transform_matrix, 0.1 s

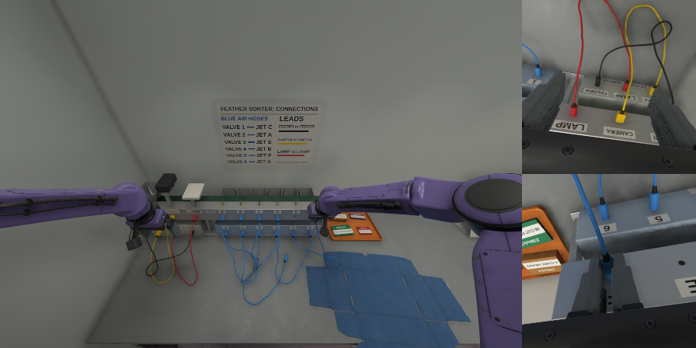R 611 -232 174, 38 0 -93, 0 100 0, 13. L 483 341 256, 17 0 -99, 0 100 0, 94. Base. Head 0 38. Camera 138 0 786, 79 0 -62, 0 -100 0
right matrix: -0.926 0.001 0.377 0.611 0.000 1.000 -0.002 -0.232 -0.377 -0.002 -0.926 0.174; gripper: 0.013
left matrix: -0.986 -0.002 0.168 0.483 -0.001 1.000 0.001 0.341 -0.168 0.001 -0.986 0.256; gripper: 0.094
base: 0.000 0.000 0.000
head: 0.000 0.665

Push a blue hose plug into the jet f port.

right matrix: -0.927 0.000 0.376 0.607 -0.001 1.000 -0.001 -0.231 -0.376 -0.001 -0.927 0.175; gripper: 0.000
left matrix: -0.986 -0.002 0.170 0.482 -0.001 1.000 0.001 0.341 -0.170 0.000 -0.986 0.257
head: -0.001 0.664
